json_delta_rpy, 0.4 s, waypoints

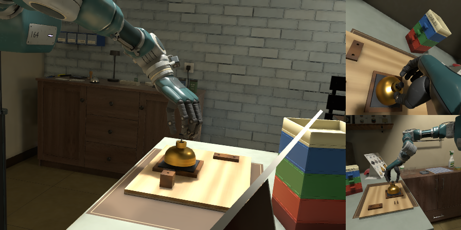R 558 -59 108, 4 -2 -100, 94 -34 5, 38, tips 15 20 124, 21 74 125, 4 74 125, -12 74 121, -27 76 110. Base. Camera 714 -890 321, -21 96 -20, 97 23 8

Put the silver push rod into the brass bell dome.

{"arm": {"position": {"x": -16.3, "y": -0.5, "z": 55.9}, "grip": 0.51, "thumb": {"thumb_x": 0.0, "thumb_y": -6.0, "thumb_z": 0.0}, "index": {"index_x": 0.0, "index_y": 5.4, "index_z": -0.1}, "middle": {"middle_x": 0.0, "middle_y": 5.4, "middle_z": -0.1}, "ring": {"ring_x": 0.0, "ring_y": 4.8, "ring_z": -0.1}, "little": {"little_x": 0.2, "little_y": 5.3, "little_z": -0.2}}}
